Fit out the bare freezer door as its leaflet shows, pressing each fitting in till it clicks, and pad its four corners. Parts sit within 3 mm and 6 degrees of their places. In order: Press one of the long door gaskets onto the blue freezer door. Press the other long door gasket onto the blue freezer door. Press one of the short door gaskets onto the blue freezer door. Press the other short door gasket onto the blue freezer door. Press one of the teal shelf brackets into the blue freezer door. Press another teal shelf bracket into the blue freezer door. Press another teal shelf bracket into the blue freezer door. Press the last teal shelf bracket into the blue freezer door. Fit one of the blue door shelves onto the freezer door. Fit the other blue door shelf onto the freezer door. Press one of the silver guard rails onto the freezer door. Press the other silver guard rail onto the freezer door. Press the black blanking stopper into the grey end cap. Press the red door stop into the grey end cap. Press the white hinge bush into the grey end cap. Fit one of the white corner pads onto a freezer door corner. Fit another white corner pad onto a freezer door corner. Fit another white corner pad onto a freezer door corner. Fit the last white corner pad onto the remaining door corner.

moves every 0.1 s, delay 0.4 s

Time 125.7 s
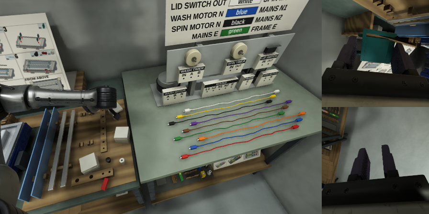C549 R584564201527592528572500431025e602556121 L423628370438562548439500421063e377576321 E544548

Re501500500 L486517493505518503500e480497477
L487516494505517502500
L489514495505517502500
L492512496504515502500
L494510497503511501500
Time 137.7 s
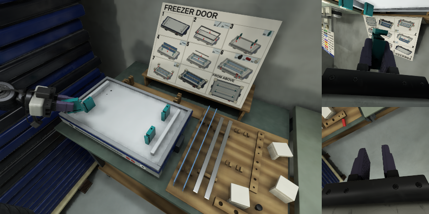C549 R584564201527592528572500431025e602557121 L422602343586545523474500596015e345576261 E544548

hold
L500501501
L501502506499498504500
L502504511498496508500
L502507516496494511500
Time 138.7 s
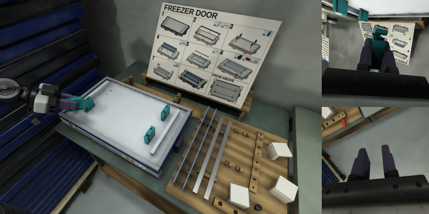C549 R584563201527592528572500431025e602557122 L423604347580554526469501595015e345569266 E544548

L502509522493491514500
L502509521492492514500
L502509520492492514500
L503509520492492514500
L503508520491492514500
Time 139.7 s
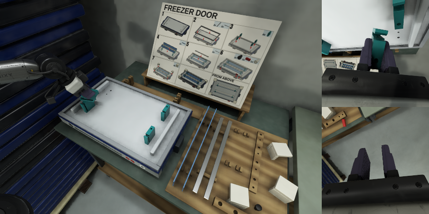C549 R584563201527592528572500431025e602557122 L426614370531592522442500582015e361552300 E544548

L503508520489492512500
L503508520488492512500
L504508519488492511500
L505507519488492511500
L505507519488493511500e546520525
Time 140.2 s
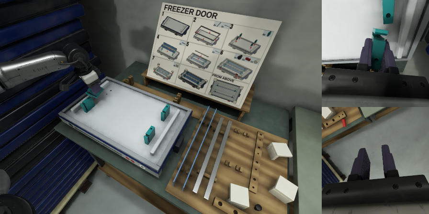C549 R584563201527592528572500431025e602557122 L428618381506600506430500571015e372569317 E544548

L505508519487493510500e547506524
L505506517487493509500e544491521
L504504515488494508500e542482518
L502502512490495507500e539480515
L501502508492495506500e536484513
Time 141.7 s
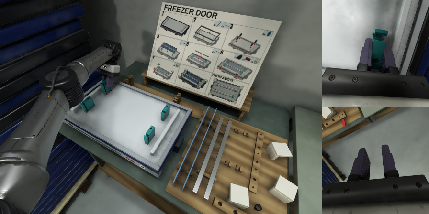C549 R584563201527592528572500431025e602557122 L432628401476588458413500548015e424581342 E544548

L499504500
L500505500
L500504500
hold
hold
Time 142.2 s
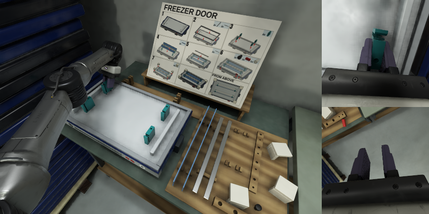C549 R584563201527592528572500431025e602557122 L433630401476588458413500549015e427582342 E544548

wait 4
L501499501
hold
hold
L500504501
L500507500501500499500
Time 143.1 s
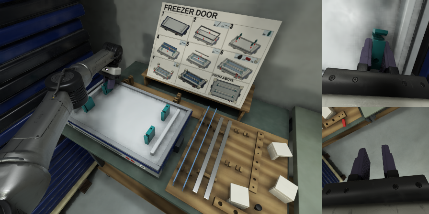C549 R584563201527592528572500431025e602557122 L433632401476588458413500549015e427582342 E544548

hold
L501505500501500500500
hold
hold
L501502500
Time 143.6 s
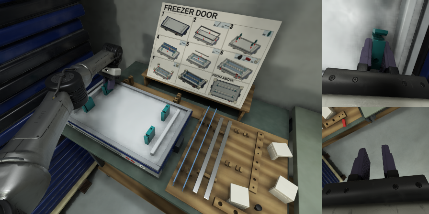C549 R584563201527592528572500431025e602557122 L433633401476588458413500549015e427583342 E544548

L501500500
L501499500
L501499500
hold
hold
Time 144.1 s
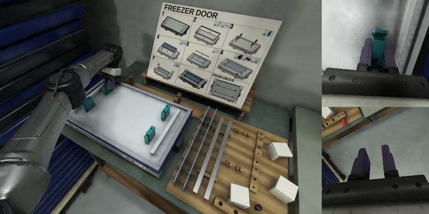C549 R584563201527592528572500431025e602557122 L433633401477588459413500549015e426583342 E544548

L501499500499500501514
L501499500499500501510
hold
hold
hold
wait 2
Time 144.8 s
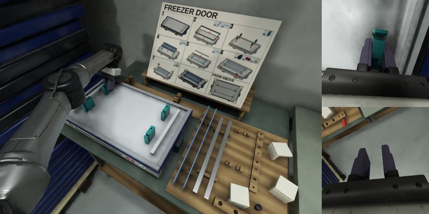C549 R584563201527592528572500431025e602557122 L433633401477588459413499549015e425583342 E544548

hold
hold
hold
hold
hold
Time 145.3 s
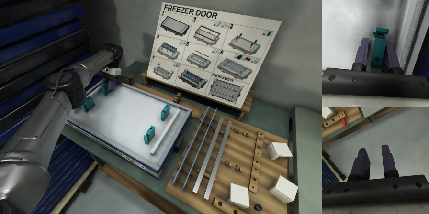C549 R584563201527592528572500431025e602557122 L433633401476588459413499549025e426583342 E544548

hold
L500501499
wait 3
L500490500
L500480500
L500475500
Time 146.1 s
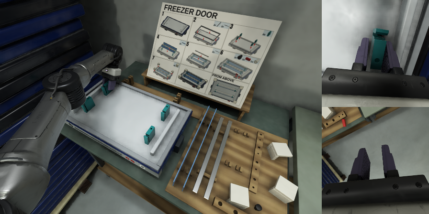C549 R584563201527592528572500431025e602557122 L433633401476588459413499549025e425583342 E544548

L502477500500500500519
L507479496501500499500
L513483491502500499500e483487499
L521486485503500499500
L529489480503500498500
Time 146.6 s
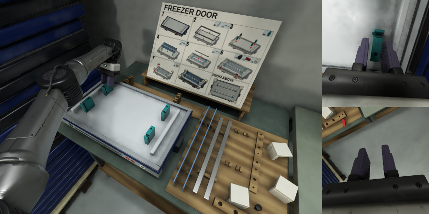C549 R584563201527592528572500431025e602557122 L433625401476588459413499549025e423580342 E544548

L537490476504500497500
L543491473504500497500
L546493472504500497500
L546494472505500496500
L545496472505500496500
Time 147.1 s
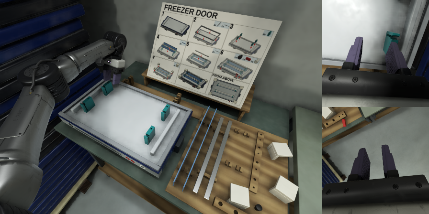C549 R584563201527592528572500431025e602557122 L444617393478590463413499549044e415574340 E544548

L545498472505499496500
L545500471505499497500e510498503
L546500471505500497500
L546500471505500496500
L546501471505500496500
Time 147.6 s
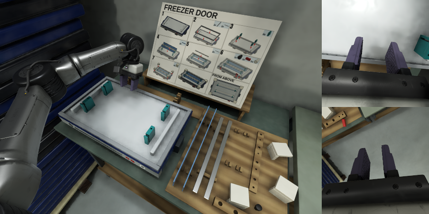C549 R584563201527592528572500431025e602556122 L468613378483595472413499550044e412574339 E544548

L545501471505500496500
L545501472505500497500
L545502472505500497500
L545503472505500496500
L544505472505500496500e532500502
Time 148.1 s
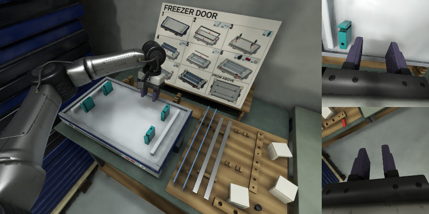C549 R584564201527592528572500431025e602557122 L492614363489598482413499549044e420574341 E544548

L544507472505500497500
L544508472505500497500
L542509473505500497500
L535509477505500497500
L529510482504500497500
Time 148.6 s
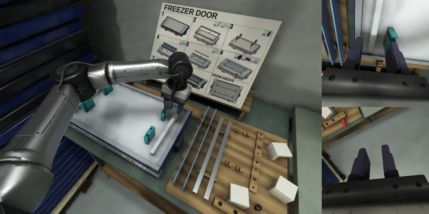C549 R584563201527592528572500431025e602557122 L516615348495600492413499549044e435575343 E544548

L521513487
L513515492
L506510496
hold
hold
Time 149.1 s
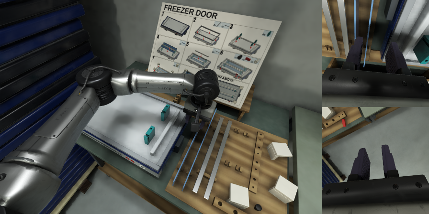C549 R584563201527592528572500431025e602557122 L535621335500600500413500549044e452578342 E544548

hold
hold
L499513500501500500478
L499525501
L499532500
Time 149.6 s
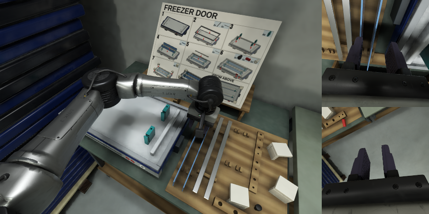C549 R584563201527592528572500431025e602557122 L538624334500600500413500549044e456580341 E544548

L499532500
L499530501
L499526502
L500520501
L501515500
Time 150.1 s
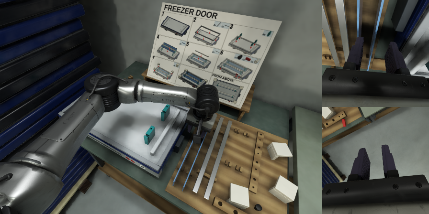C549 R584563201527592528572500431025e602557122 L537634334500600501413499549037e456584341 E544548

L501512500
L500511500
hold
L500502499
L500500500500500500478
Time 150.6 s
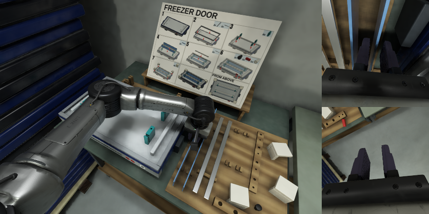C549 R584563201527592528572500431025e602557122 L537646334500600501413499549022e456590340 E544548

L500500500
hold
hold
hold
hold
hold
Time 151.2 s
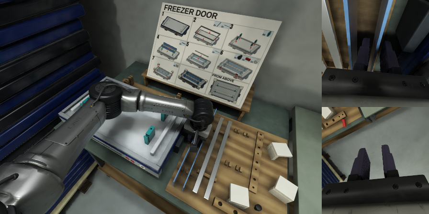C549 R584563201527592528572500431025e602557122 L537648334500600501413499549021e456591339 E544548

L500495500e500494501
L500490500
L500485500
L500485500
L500490500
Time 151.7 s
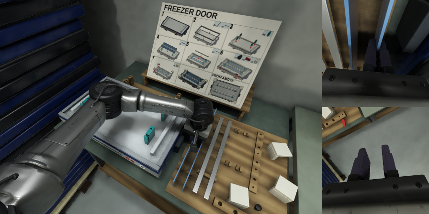C549 R584563201527592528572500431025e602557122 L537648334500600501413499549003e456591339 E544548

hold
hold
hold
L499487499
L497472498
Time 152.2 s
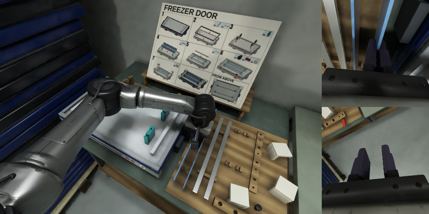C549 R584564201527592528572500431025e602557122 L537643334500600501413499549003e456588340 E544548

L495460497
L494454496
L494449495
L494447495
L493445495
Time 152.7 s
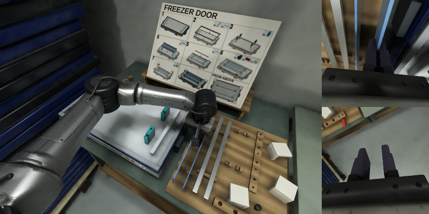C549 R584564201527592528572500431025e602557122 L537637333500600501413499549003e455585340 E544548

L493445494
L493445494e499470499
L493445494e496465498
L494446495e495460496
L494449496e496456493
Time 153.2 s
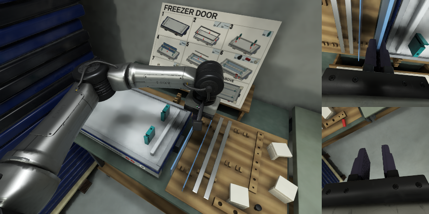C549 R584564201527592528572500431025e602557121 L533607331500600501413500549003e452573342 E544548

L492457498e492463493
L489466502500498500500e489471494
L488478506500493500500e487480496
L487486509500489500500
L484491514500485500500
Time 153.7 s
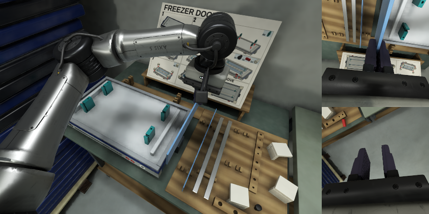C549 R584563201527592528572500431025e602557122 L529581328500600501413499549003e450553340 E544548

L480494517500483500500
L477498519501482500500
L476499520501481500500
L475500521501481500500
L475500522500481500500
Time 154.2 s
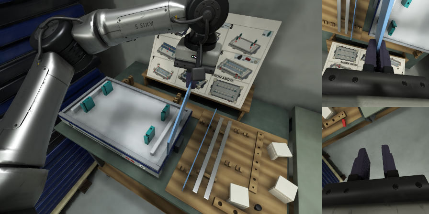C549 R584563201527592528572500431025e602557122 L522569333500600501405500532003e443544338 E544548

L475501521500481500500
L475500520501481500500
L475499518501482500500
L474499517500481500500
L473500516500481500500e477501496
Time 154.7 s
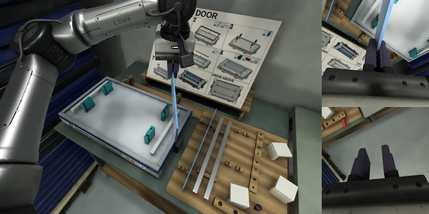C549 R584563201527592528572500431025e602557122 L508568344500600501400500497003e431546339 E544548

L472500515501481501500
L471500513501481501500
L470500512500481500500
L470500512500481500500
L470500512500481500500
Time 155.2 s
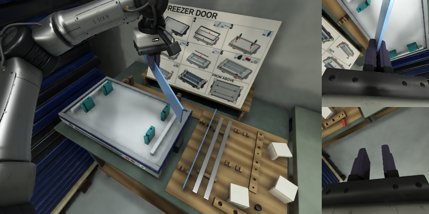C549 R584563201527592528572500431025e602557122 L494569354499600502408500462003e419548338 E544548

L470500512501481501500
L471500511501482501500
L475503510500483500500
L479506510500484500500
L483510509500487501500
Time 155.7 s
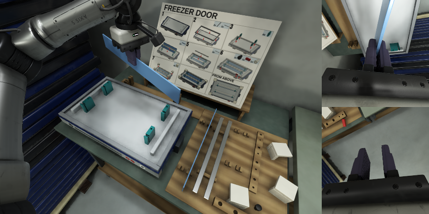C549 R584563201527592528572500431025e602557122 L478569361498600502427500431003e407551335 E544548

L488514509500492501500
L492524510500496500500
L495535511
L499545512
L502550513e497511500
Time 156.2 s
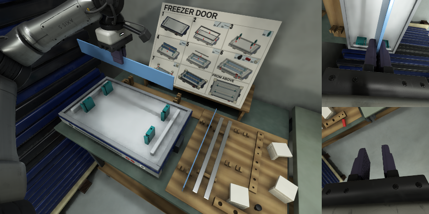C549 R584563201527592528572500431025e602557122 L466572366496600502449500414003e399555333 E544548

L504549512e500508501
L504546511
L503539508
L501532506
L501525505
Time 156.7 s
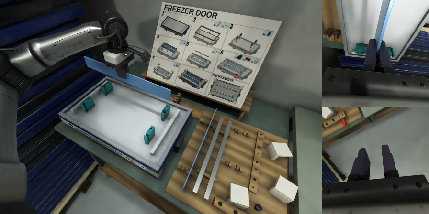C549 R584563201527592528572500431025e602557122 L465594373496600501451499413003e396561332 E544548

L500521504
L500512502
hold
hold
hold
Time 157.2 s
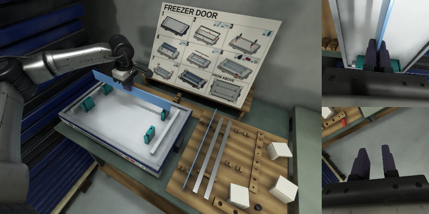C549 R584563201527592528572500431025e602557122 L466612377497600502451500413003e397566333 E544548

hold
L500503500
L500505499
L499507499
L499507499
L499509499
L500511499
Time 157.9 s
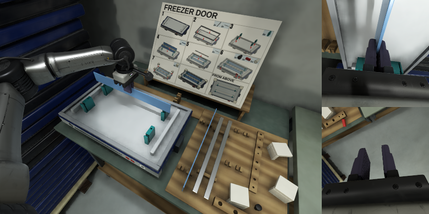C549 R584563201527592528572500431025e602557122 L466615377497600502451500413003e397567334 E544548

L500513500
L500512500
L500512500
L501511499
L504507498
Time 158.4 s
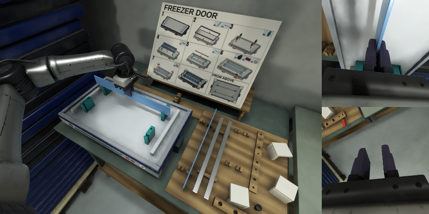C549 R584563201527592528572500431025e602557122 L466619376497600502452500412003e396568333 E544548

L505503497
L504500498
hold
hold
hold
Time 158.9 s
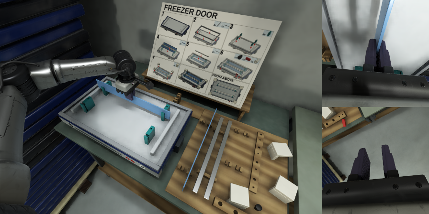C549 R584563201527592528572500431025e602557122 L466625376497600502451500413003e397569334 E544548

L501503499499500498500
L501506500498500497500
L501509500499500497500
L501510500
L501512500
L501512500
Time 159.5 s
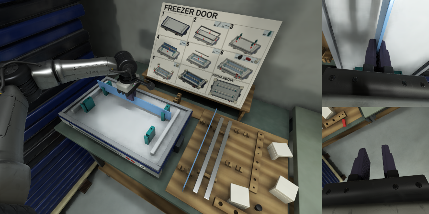C549 R584563201527592528572500431025e602557122 L467625376496600502451500413003e398570334 E544548

L501508500
hold
hold
L500505500
L500503500500500500514
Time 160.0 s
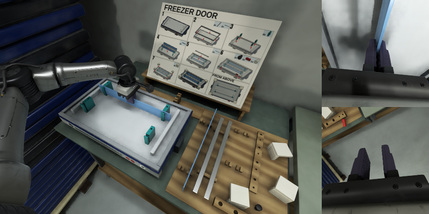C549 R584563201527592528572500431025e602557122 L467630376500600500451500413003e398571334 E544548

L500502500
hold
hold
hold
L500500500
hold
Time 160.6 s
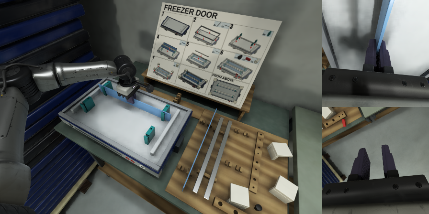C549 R584563201527592528572500431025e602557122 L467630376500600500451500413003e397571334 E544548

hold
L500490500
L501480499500500500527
L505478498500501500500
L509484496500503500500
L513490493500507500500
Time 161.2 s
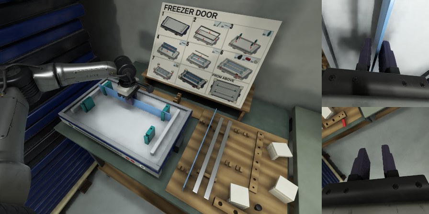C549 R584563201527592528572500431025e602557122 L467631376500600500451500413017e397571334 E544548

L516495490500511500500
L522499487500514500500
L528500484500516500500
L531500482500517500500
L532499482500518500500e523494508
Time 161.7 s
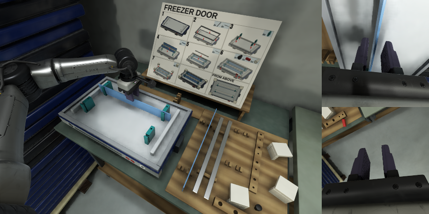C549 R584563201527592528572500431025e602557122 L471622374500600501447500415031e398569334 E544548

L531499482500518500500
L531499482500518500500
L532500482499518500500
L533500482499519500500
L532500482500518500500
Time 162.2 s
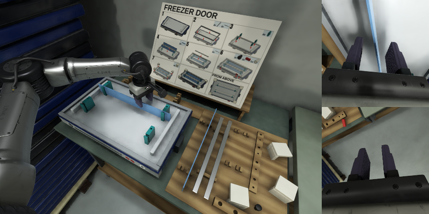C549 R584563201527592528572500431025e602557122 L483622366500600501427500432044e408568338 E544548

L531499482500518500500
L531499482500518500500
L531499482500518499500e530497503
L532500482500518499500e530497502
L532500482500518500500e531498501
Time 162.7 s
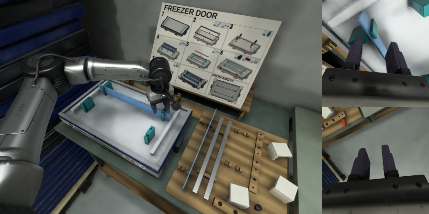C549 R584563201527592528572500431025e602557122 L501621356499600500408500461044e422567341 E544548

L531500481500518500500e530499500
L530498481500518500500e530497498
L531498481500519500500
L531498481500519500500
L531497482500518499500
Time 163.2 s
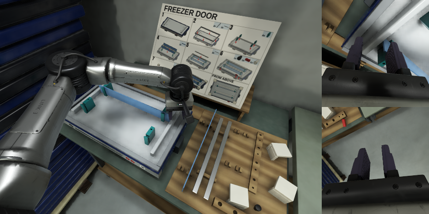C549 R584564201527592528572500431025e602557121 L519622345500600500400500498044e438567343 E544548

L529500484500517500500
L522501488500515500500
L516502491500512500500
L512507494500507500500
L511511495500503499500
